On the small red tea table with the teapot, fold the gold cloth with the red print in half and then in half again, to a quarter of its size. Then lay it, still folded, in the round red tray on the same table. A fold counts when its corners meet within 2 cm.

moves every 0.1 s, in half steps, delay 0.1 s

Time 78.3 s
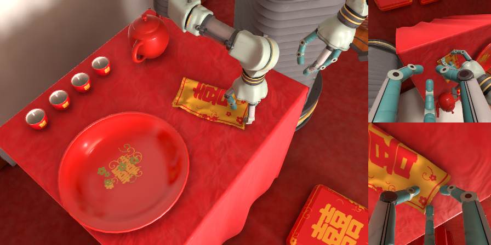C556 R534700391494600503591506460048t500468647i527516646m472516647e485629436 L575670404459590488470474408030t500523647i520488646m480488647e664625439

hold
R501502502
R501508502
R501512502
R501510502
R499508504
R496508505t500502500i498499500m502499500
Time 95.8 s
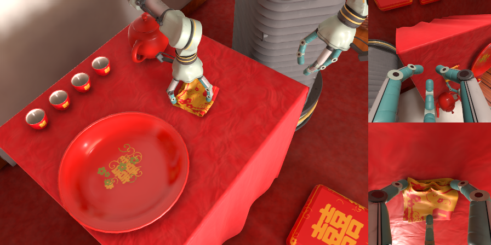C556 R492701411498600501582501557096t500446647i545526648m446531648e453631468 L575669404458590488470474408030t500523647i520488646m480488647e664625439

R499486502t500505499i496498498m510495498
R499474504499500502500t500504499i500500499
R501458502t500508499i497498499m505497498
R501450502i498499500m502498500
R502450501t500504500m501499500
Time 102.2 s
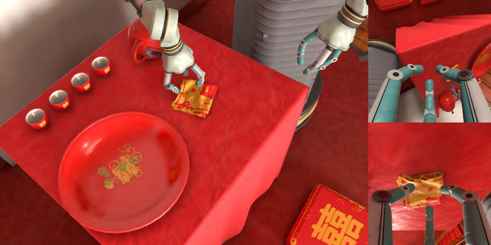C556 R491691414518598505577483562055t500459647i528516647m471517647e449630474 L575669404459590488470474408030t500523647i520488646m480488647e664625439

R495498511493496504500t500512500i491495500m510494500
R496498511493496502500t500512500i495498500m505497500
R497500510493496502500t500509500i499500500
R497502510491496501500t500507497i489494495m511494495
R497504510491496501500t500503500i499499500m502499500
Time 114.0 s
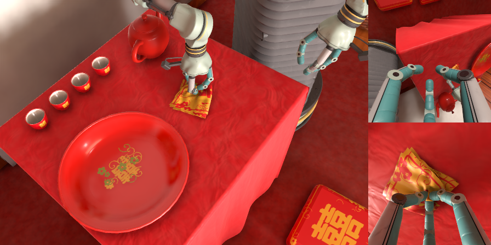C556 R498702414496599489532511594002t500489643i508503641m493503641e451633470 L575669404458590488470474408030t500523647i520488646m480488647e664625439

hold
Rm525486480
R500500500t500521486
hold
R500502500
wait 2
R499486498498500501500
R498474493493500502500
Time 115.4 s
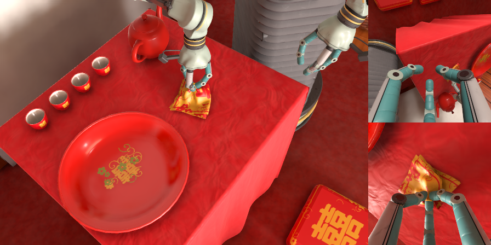C556 R496692410494598481532520593002t500489643i508503641m493503641e450630471 L575669404459590488470474408030t500523647i520488646m480488647e664625439

R494424477476512509500
R494424477476514511500
R494426477476514511500
R496436480478514510500
R496448484483512507500
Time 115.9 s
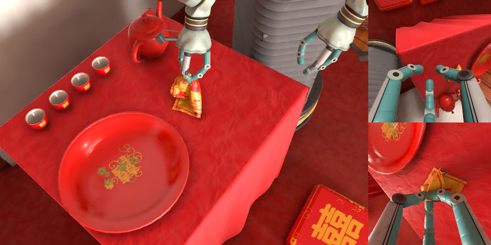C556 R494674403483591463537541583002t500489643i508503641m493503641e451624471 L575669404459590488470474408030t500523647i520488646m480488647e664625439

R499466491488506505500
R501484498495502503500
hold
hold
hold
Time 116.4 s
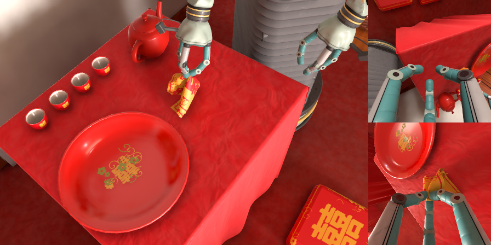C556 R493669402479588458540547579002t500489643i508502641m493503641e451623471 L575670404459590488470474408030t500523647i520488646m480488647e664625439

hold
hold
hold
hold
hold
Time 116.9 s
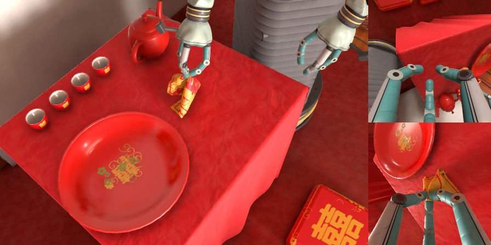C556 R493669402479588458539547579002t500489643i508502641m493503641e451623470 L575670404459590488470474408030t500523647i520488646m480488647e664625439

hold
hold
hold
hold
R502502499503504505500
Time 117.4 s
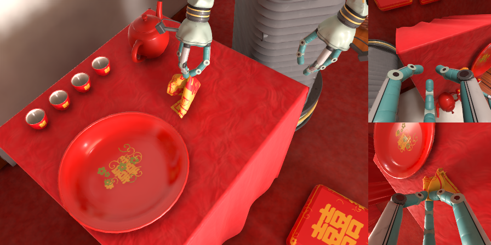C556 R493669402479588458539547579002t500489643i508502641m493503641e451623470 L575670404459590488470474408030t500523647i520488646m480488647e664625439

R501508496507510511500
R502514492512516516500
R503518490515520519500
R503522490518522522500
R503524490518522522500e553476435
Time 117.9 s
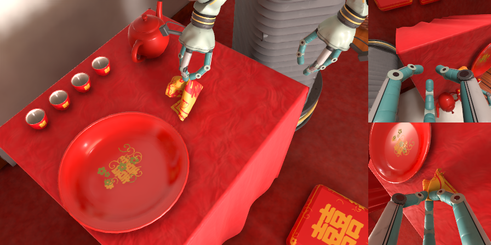C556 R493672400467589468543545579002t500489643i508502641m493503641e458621461 L575670404459590488470474408030t500523647i520488646m480488647e664625439

R503524490518522522500e560472435
R503522490516522522500e561472439
R502518492515518519500e556476448
R501512496512514516500e546482460
R501506498i473487479
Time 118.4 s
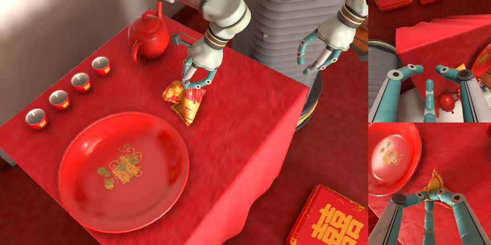C556 R493678398450585485548542577002t500489643i508502641m493503641e468616451 L575670404459590488470474408030t500523647i520488646m480488647e664625439

hold
hold
Rt500522485
hold
hold
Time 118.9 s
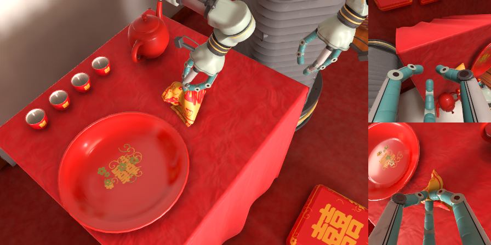C556 R492679398446584489549541577002t500489643i508502641m493503641e471614448 L575669404459590488470474408030t500523647i520488646m480488647e664625439

R502498494
R500500485
R497502474498496501500
R497506470
R497510470496494501500
R499516475496496501500
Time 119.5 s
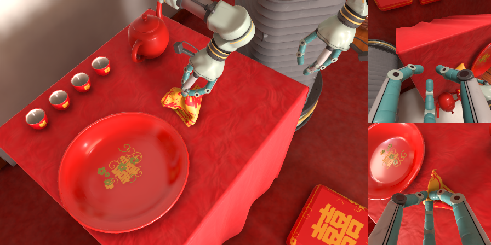C556 R492680393446583487547542577002t500489643i508502641m493503641e472615447 L575670404459590488470474408030t500523647i520488646m480488647e664625439

R504522487496496501500
R511528499
R515528511499502498500
R519526519498504493500
R522522524499506491500
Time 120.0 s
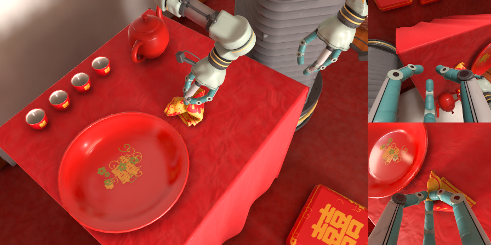C556 R493686391447583485547543577002t500489643i508502641m493503641e473619445 L575670404459590488470474408030t500523647i520488646m480488647e664625439

R523518526497508491500
R520512523499508491500
R518508518
hold
hold
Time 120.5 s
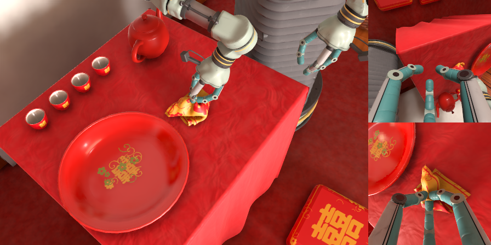C556 R498690396452586486553541574002t500489643i508502641m493503641e472623445 L575669404459590488470474408030t500523647i520488646m480488647e664625439

R501496502
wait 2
R506498508497502495500
R510500514495504488500
R517504520493506483500
R520506523492506479500
R521508525492506477500
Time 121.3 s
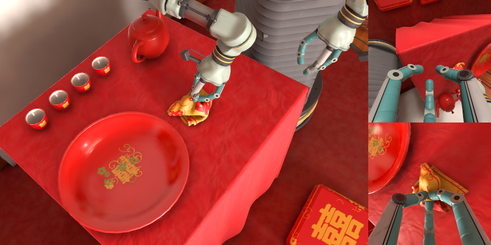C556 R499691397456589485557540572002t500489643i508502641m493503641e470624447 L575670404459590488470474408030t500523647i520488646m480488647e664625439

R521508525493506475500
R520512525496508474500
R518514524497506474500
R515512519499506477500
R512508514499504483500
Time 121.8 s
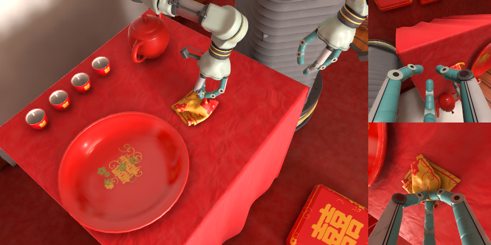C556 R504694402473595483567531567002t500489643i508502641m493503641e463630453 L575669404458590488470474408030t500523647i520488646m480488647e664625439

R508504509501502490500
R505500506
hold
hold
hold
R505496497506502502500
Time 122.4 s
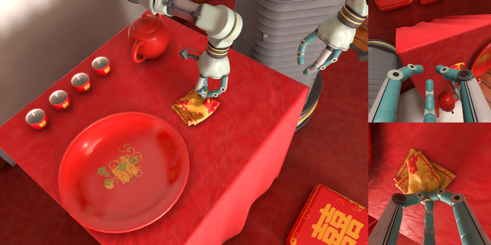C556 R506696404481597483570526566002t500489643i508502641m493503641e461632456 L575670404459590488470474408030t500523647i520488646m480488647e664625439

R509494492515504505500
R514494488525504508500
R517494486530506511500
R517496484526506510500
R517498484520504508500
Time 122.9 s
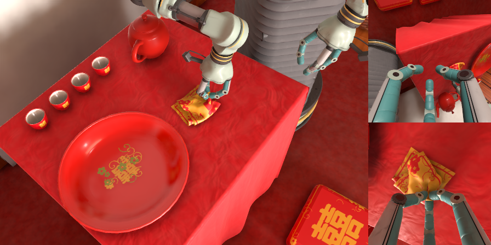C556 R508695402477597496571520567002t500489643i508502641m493503641e467630449 L575670404459590488470474408030t500523647i520488646m480488647e664625439

R517502484511502504500
R516508488
R514514490497502495500
R511516491492502491500
R507512492490502491500
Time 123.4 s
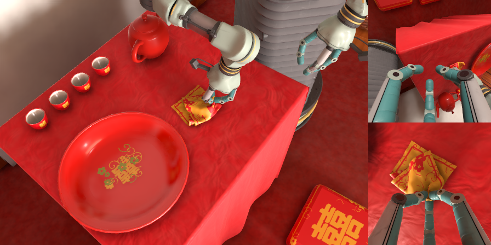C556 R511697399474596506572515568002t500489643i508502641m493503641e475630443 L575670404459590488470474408030t500523647i520488646m480488647e664625439

R506508495492502491500
R505502497
R504500501497500497500
hold
hold
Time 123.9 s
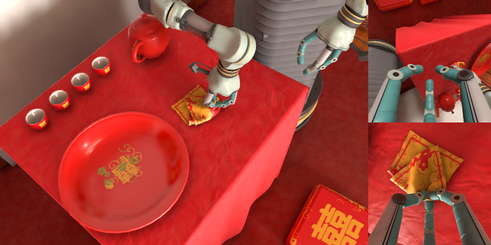C556 R512700398479598502574514566002t500489643i508502641m493503641e473633444 L575669404459590488470474408030t500523647i520488646m480488647e664625439

hold
R496498505504500501500
R493498510510500503500
R487498515516500503500
R485496516520498504500
R480496517516496503500
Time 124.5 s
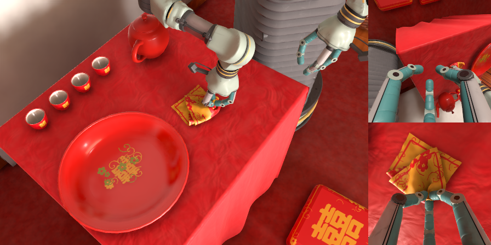C556 R511700399479598506574512567002t500489643i508502641m493503641e473632444 L575670404459590488470474408030t500523647i520488646m480488647e664625439

R480496519510496503500
R478498518504496501500
R478498518502494501500
R476498516501494498500
R477498514501494498500
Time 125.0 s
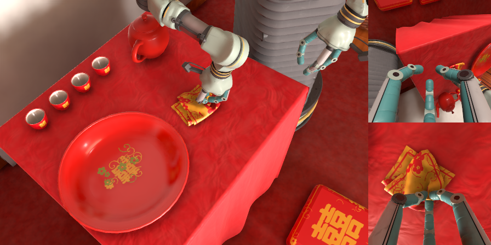C556 R506700403477596513571508570002t500489643i508502641m493503641e471631445 L575670404459590488470474408030t500523647i520488646m480488647e664625439

R480498511499494496500
R485498508
hold
R497496503
hold
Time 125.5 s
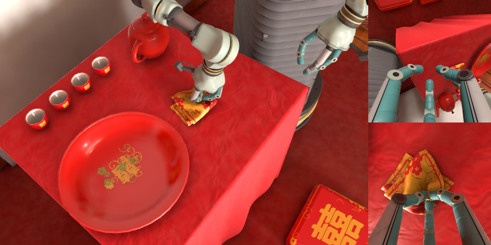C556 R502700404479597512569506573002t500489643i508502641m493503641e467631449 L575670404459590488470474408030t500523647i520488646m480488647e664625439

hold
R501488496500498506500
R502480492501494511500
R505466485501492517500
R503460482500490521500
R503456478499490523500
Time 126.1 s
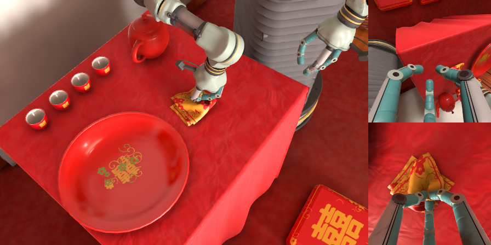C556 R502696403472595511566511575002t500489643i508502641m493503641e469629447 L575670404459590488470474408030t500523647i520488646m480488647e664625439

R500456479499490523500
R496456478500490521500
R494456477498490520500
R492458477497490518500
R492460479497490516500
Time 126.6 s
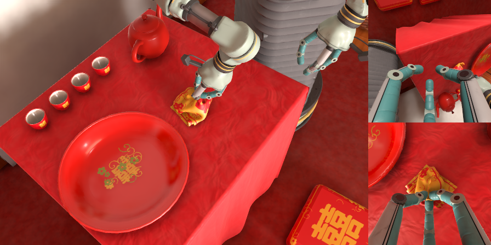C556 R500686396455589507556522580002t500489643i508502641m493503641e478619441 L575670404459590488470474408030t500523647i520488646m480488647e664625439

R493466481496492513500
R493472488496494511500
R498482493
hold
R501496502
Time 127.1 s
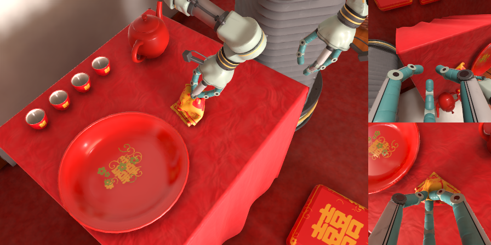C556 R498681393448586503551528582002t500489643i508502641m493503641e480615440 L575670404459590488470474408030t500523647i520488646m480488647e664625439

hold
hold
hold
hold
hold
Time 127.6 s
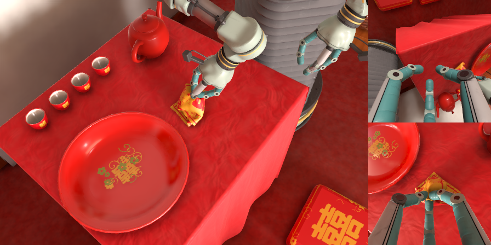C556 R498681393448586503551528582002t500489643i508502641m493503641e480615440 L575670404459590488470474408030t500523647i520488646m480488647e664625439

hold
hold
hold
hold
hold
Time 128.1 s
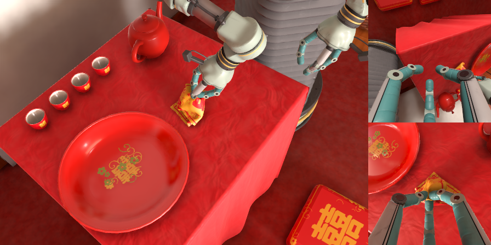C556 R498681393448586503551528582002t500489643i508502641m493503641e480615440 L575670404459590488470474408030t500523647i520488646m480488647e664625439

R494490498499496502500
R485484493499490504500
R474478490496484507500
R466478488493482508500
R459482485493480508500
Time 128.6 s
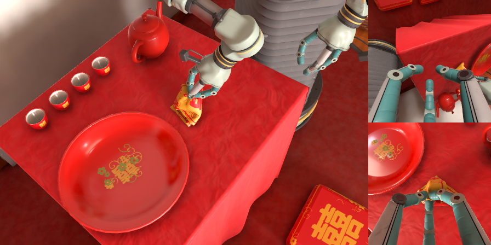C556 R494679391445584497543531585002t500489643i508502641m493503641e478613442 L575670404459590488470474408030t500523647i520488646m480488647e664625439

R457490485496482507500
R462496486496484507500
R471498491496488505500
R485498495
R494496500
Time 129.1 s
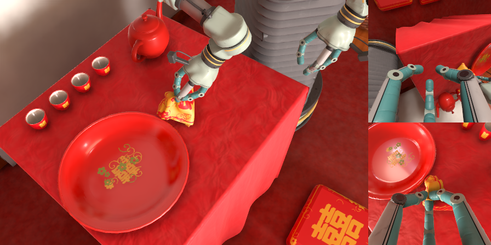C556 R487678388443581489533535588002t500489643i508502641m493502641e475613445 L575670404459590488470474408030t500523647i520488646m480488647e664625439

hold
hold
hold
hold
hold
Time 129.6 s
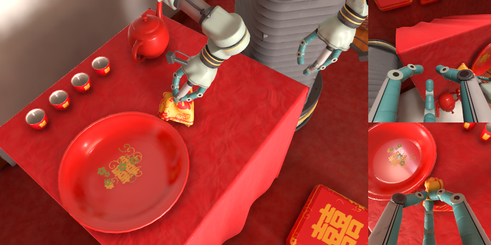C556 R486678388443581489532535588002t500489643i508502641m493502641e474613446 L575670404459590488470474408030t500523647i520488646m480488647e664625439

hold
hold
hold
hold
hold
R503504503
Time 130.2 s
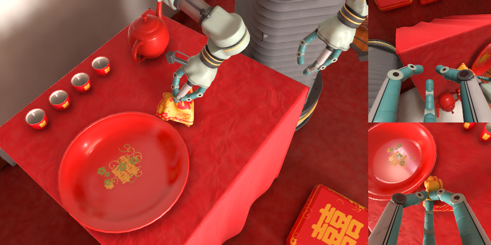C556 R486678388443581489532535588002t500489643i508502641m493502641e474613446 L575670404459590488470474408030t500523647i520488646m480488647e664625439

R506512506
R510520509499500502500
R513524512
R517524514498504499500
R521522515499508498500
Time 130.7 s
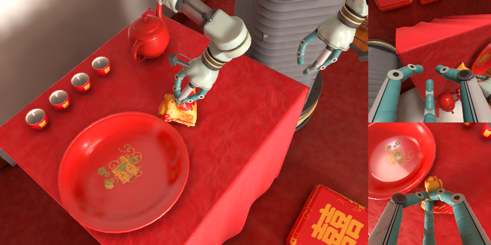C556 R487681389442581489532535588002t500489643i508502641m493502641e474614445 L575670404459590488470474408030t500523647i520488646m480488647e664625439

R524518516499510496500
R526516516500510494500
R528516517500510494500
R528514519500510494500
R528512519501510496500
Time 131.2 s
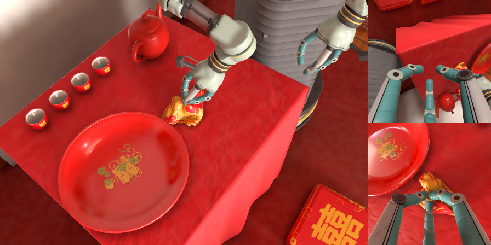C556 R492687392444583492539535585002t500489643i508502641m493502641e476618443 L575670404459590488470474408030t500523647i520488646m480488647e664625439

R527510521501508496500
R524508518501508496500
R519506514
R510502507499504498500
hold
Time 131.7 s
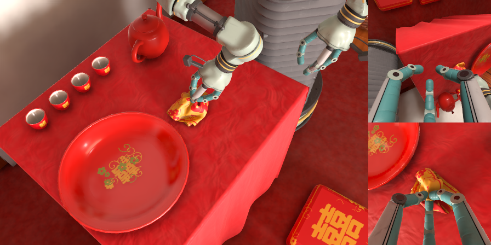C556 R498690396447585496546533583002t500489643i508502641m493503641e477620442 L575670404459590488470474408030t500523647i520488646m480488647e664625439

hold
R501496502
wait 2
R504498507502502499500
R507502512505506497500
R509506519510510495500
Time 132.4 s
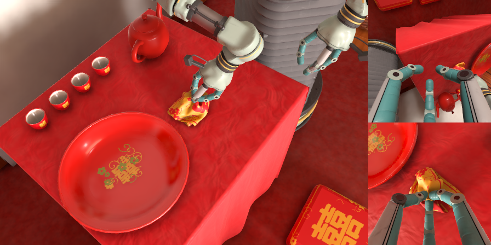C556 R498690396448585497547532582002t500489643i508502641m493503641e477620442 L575670404459590488470474408030t500523647i520488646m480488647e664625439

R508508521512514493500
R508510523513516491500
R507512525512516489500
R506514523510516486500
R505516518509516486500
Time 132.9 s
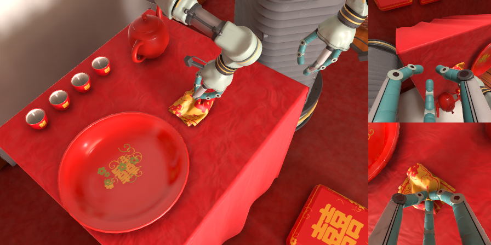C556 R500693402455588511559520579002t500489643i508502641m493503641e477623441 L575670404459590488470474408030t500523647i520488646m480488647e664625439

R507520511504512487500
R511520505500508487500
R513516500497504489500
R511512499496502493500
hold
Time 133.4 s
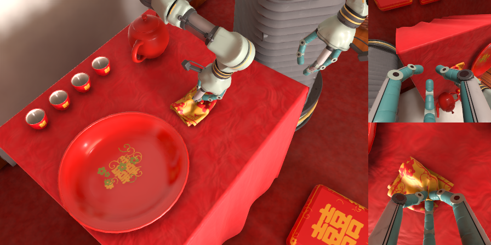C556 R502698403464592515565514575002t500489643i508502641m493503641e475627442 L575670404459590488470474408030t500523647i520488646m480488647e664625439

R504502501
hold
hold
hold
hold
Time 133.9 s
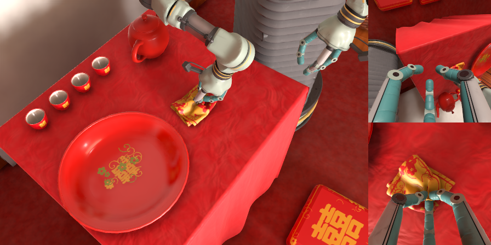C556 R503699402464592514565514575002t500489643i508502641m493503641e475628443 L575670404459590488470474408030t500523647i520488646m480488647e664625439

hold
R501498502
R501500502t500517489i479490485m519490486
Rt500503498i494499498m504499498
Rt500491502i508507504m490507504
R502496501t500489503i512509505m487509505
R502494501t500488503i513510505m486509505
R501490502t500495502i507505503m493504503
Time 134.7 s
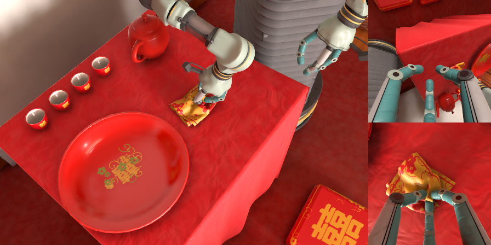C556 R503699403464592514565514575017t500482645i514507645m486508644e475628443 L575670404459590488470474408030t500523647i520488646m480488647e664625439

R501486502i502501501m498501501
R501480502t500501500
R499470502499500498500
R495452503495500488500
R487436500491500476500
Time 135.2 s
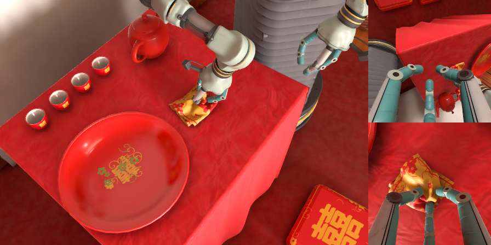C556 R503695402465593514565513575031t500477647i520512647m480511647e473625444 L575670404459590488470474408030t500523647i520488646m480488647e664625439

R475440499487500469500
R466456496487500467500
R454474494487500467500
R450484491489500467500
R454488492490500472500
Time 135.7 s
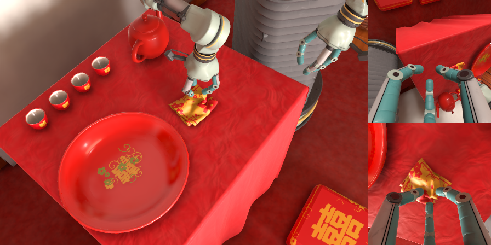C556 R497686401485599506567506574030t500477647i520511647m480511647e463625454 L575669404458590488470474408030t500523647i520488646m480488647e664625439

R466488496492500479500
R480492498493500488500
hold
R499496502
hold
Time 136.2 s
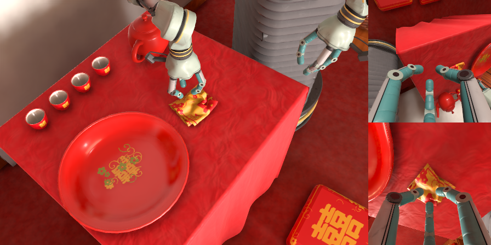C556 R490685400501600500567500574030t500477647i520511647m480511647e456627462 L575669404459590488470474408030t500523647i520488646m480488647e664625439

R501496502
R501496502502502501500t500504500i495497500m504498500
R499500502504512499500t500505500i494497500m505497500
R496502501507522498500t500505500i494497499m505497500
R494504498511532497500t500505500i495497499m505497500
R492504498513538498500t500504498i494497497m505497497
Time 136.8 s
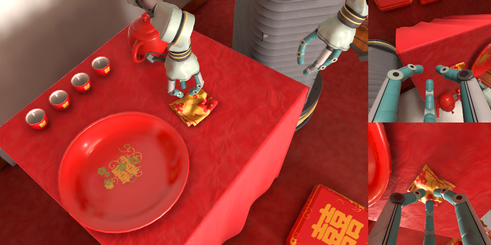C556 R490685400502600503573497568019t500482647i515508647m484509647e457627461 L575670404459590488470474408030t500523647i520488646m480488647e664625439

R494506500513540498500t500513494i483490491m516491491
R492508500513540498500t500504498i495497497m506497497
R492506500513540498500t500509496i489494493m512493493
R492506500514540496500t500495503i506504504m495504504
R492506500514540496500t500497502i502502502m497502502
